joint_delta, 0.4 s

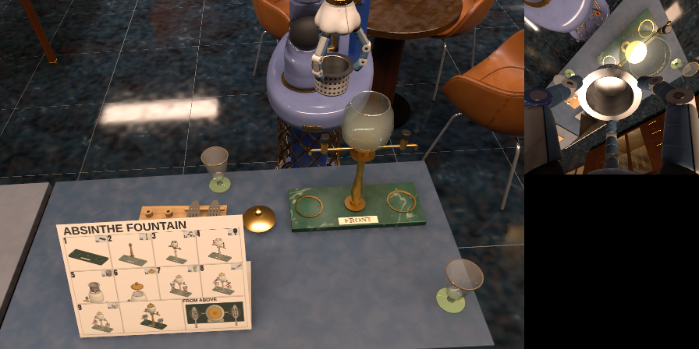R joints -13 0 3 90 0 90 -15, 407 93 490, 0 -1 -100, 87 50 0, 87, tips 0 -54 146, 43 24 146, -45 26 147. Torso joints 588. Base. Camera 1267 114 1065, -66 -15 -74, -17 98 -5

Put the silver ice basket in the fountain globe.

R454547543447499504590485t500510499i488493498m511492499 B500500500
